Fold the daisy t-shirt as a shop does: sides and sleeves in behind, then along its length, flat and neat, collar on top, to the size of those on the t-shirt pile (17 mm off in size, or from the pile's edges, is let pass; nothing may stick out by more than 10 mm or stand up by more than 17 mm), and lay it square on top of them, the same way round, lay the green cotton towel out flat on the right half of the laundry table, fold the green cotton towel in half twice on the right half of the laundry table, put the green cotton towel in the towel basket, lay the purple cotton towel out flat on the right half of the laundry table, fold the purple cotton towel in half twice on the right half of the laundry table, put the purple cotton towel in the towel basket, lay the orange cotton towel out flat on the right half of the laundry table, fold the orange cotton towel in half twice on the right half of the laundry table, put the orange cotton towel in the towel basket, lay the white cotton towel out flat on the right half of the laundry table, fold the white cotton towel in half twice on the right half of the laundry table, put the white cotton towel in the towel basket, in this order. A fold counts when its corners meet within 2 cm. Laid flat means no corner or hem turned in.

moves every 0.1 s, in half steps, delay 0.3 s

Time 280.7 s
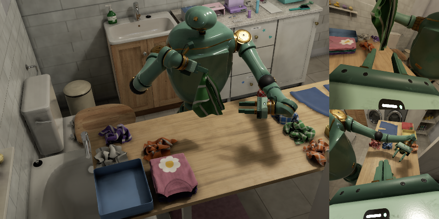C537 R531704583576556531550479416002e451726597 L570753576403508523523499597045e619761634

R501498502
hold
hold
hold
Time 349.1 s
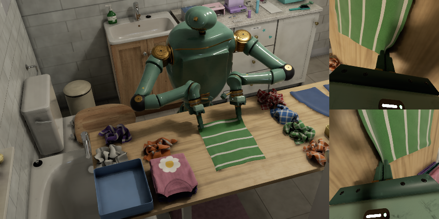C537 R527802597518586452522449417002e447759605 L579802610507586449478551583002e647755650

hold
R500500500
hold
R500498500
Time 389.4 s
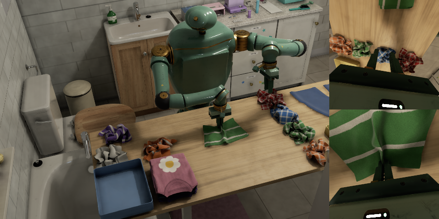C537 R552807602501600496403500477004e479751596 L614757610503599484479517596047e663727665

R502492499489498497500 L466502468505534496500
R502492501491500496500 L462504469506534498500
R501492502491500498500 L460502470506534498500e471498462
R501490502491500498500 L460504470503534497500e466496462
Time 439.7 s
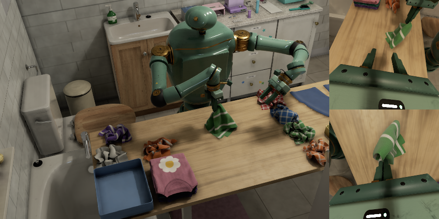C537 R545776605506600495539493408002e475745594 L604760594428565477478510597045e667735674

R512450482496504493500e505470496 L492510502500500516500
R512450482496504493500 L494510502500500516500
R511448480496504493500 L492510502499500517500
R509448479496504493500 L492510502499500517500
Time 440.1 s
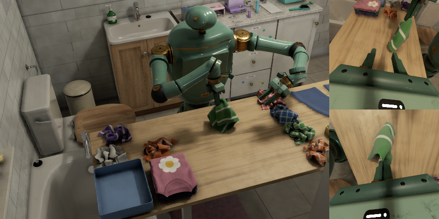C537 R548765602511599493535489407002e476738593 L603762595420554476476507597045e668738677

R505446480495504491500 L494508502500500515500
R503446481495504491500 L494508502499500513500
R503446481493502491500e500478500 L492508500499500513500
R505448480493502491500 L490508501499500513500e494528502
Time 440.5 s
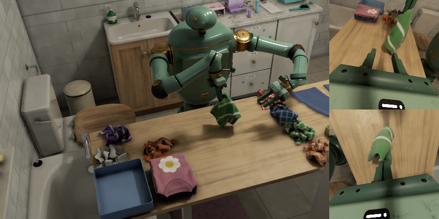C537 R551754597516598489531485406002e477730592 L601764595413544476475504597045e668742678

R505448480493502491500 L490510501499500513500e492532502
R505446482494502493500e497462503 L488510501497500513500e492530502
R505444482494502493500e495454505 L488508503497500511500e495526504
R507446481493502491500 L491508505499500511500e495524504
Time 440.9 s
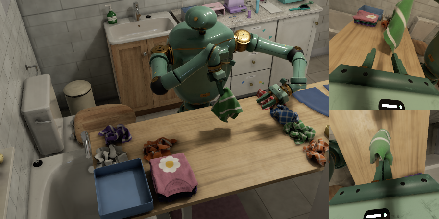C537 R551743593522596485529479406002e477725593 L600766595410536476475502597045e667747678

R507448479493502491500 L488508503499500513500e493526504
R505452480494502493500 L488506503499500511500e490526503
R502458485494502493500 L488504503498500509500e492522502
R500472492 L490504503500500506500e494518502
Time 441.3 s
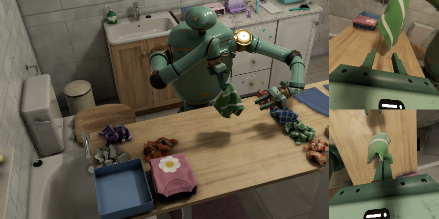C537 R553731589527594481526474407002e476717593 L598768595407527476475501597045e666752679

R498486494
hold
hold
hold
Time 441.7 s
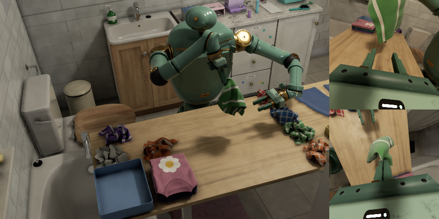C537 R553723585530593477524469408002e477713594 L595770596405521476475500597045e664757680

R501500502
hold
hold
hold
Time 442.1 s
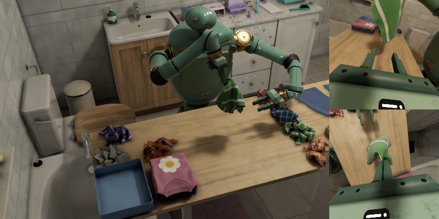C537 R553722585530593477524469408002e477713594 L595770595405521476475500597045e664758680

hold
hold
hold
hold
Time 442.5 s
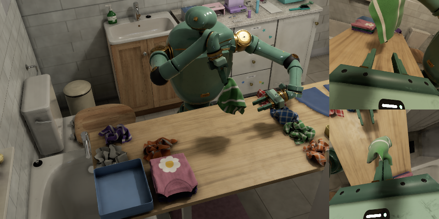C537 R553722585530593477524469408002e477713594 L595770595405521476475500597045e664758680

hold
hold
hold
hold
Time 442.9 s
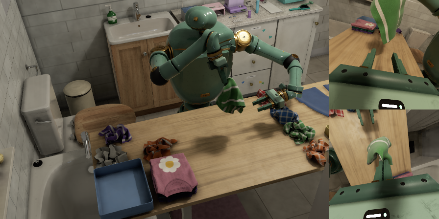C537 R553722585530593477524469408002e477713594 L595770595405521476475500597045e664758680

hold
hold
hold
hold
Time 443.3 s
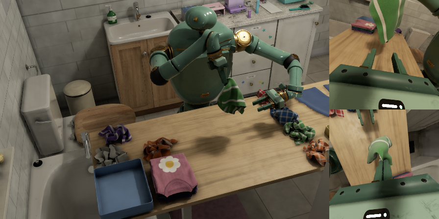C537 R553722585530593477524469408002e477713594 L595770595405521476475500597045e664758680

hold
hold
hold
hold
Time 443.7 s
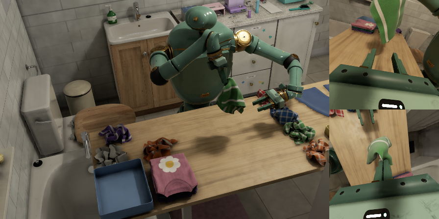C537 R553722585530593477524469408002e477713594 L595770595405521476475500597045e664758680

hold
hold
hold
hold
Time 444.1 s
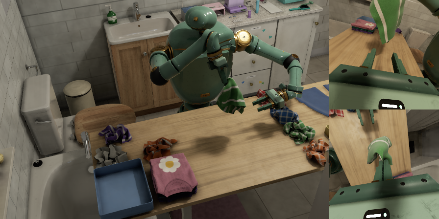C537 R553722585530593477524469408002e477713594 L595770595405521476475500597045e664758680

hold
hold
hold
hold
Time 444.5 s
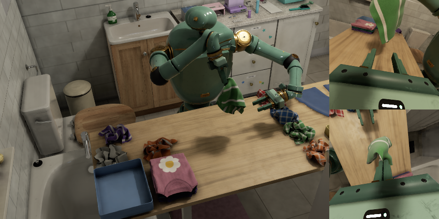C537 R553722585530593477524469408002e477713594 L595770595405521476475500597045e664758680

R500496500501508498500 L499496502
R499496498505516495500 L499492502499498498500e499504504
R499496496509524493500 L499488502501496498500e500504506
R499496496512530492500 L498486501501496498500e502502506
R497494497512534492500 L499486498501496496500e501500504
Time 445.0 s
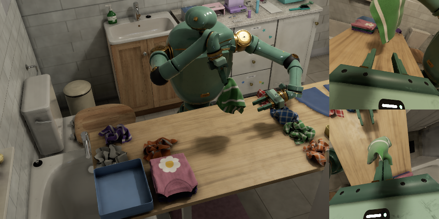C537 R553722585530592477522470407002e477713594 L595770596405521476475499597045e664758680

R497494497512534492500 L498486499501496496500e501500504
R497494497510532493500 L498486499501494498500e501500504
R497494497512534492500 L499484498501494498500e501500504
R499494496512534492500 L498484499501496496500
